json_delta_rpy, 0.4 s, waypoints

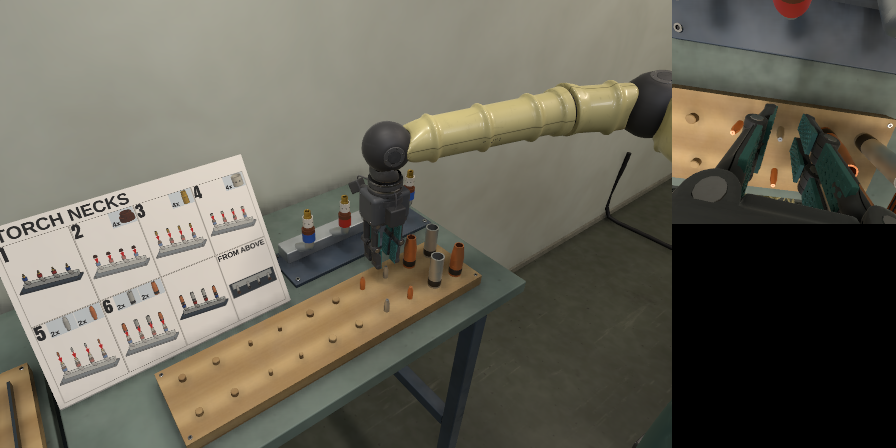R 711 25 52, 0 0 -100, -3 -100 0, 28. Camera 108 443 643, 72 -38 -58, -48 -88 -2

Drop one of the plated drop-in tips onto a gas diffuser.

{"arm": {"position": {"x": 0.1, "y": -0.8, "z": -32.6}}}
